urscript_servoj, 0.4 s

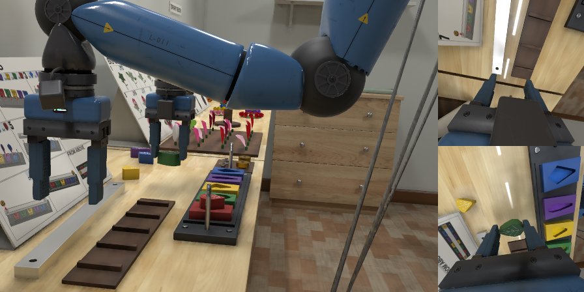R joints -10 8 96 0 -105 -78, 480 -150 802, 0 0 -100, -100 5 0, 50. L joints 6 15 93 0 -107 -94, 521 263 830, 0 0 -100, -100 -3 0, 62. Torso joints 670. Camera 264 846 1016, 11 -98 -19, -99 -12 5
servoj([-0.1658, 0.1437, 1.6839, -0.0049, -1.8275, -1.3540]) # right
rq_move(120) # right
servoj([0.1062, 0.2584, 1.6214, -0.0024, -1.8755, -1.6453]) # left
rq_move(88) # left
set_torso([0.670])

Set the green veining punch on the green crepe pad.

servoj([-0.3090, 0.0540, 1.7954, -0.0045, -1.8501, -1.2521]) # right
rq_move(129) # right
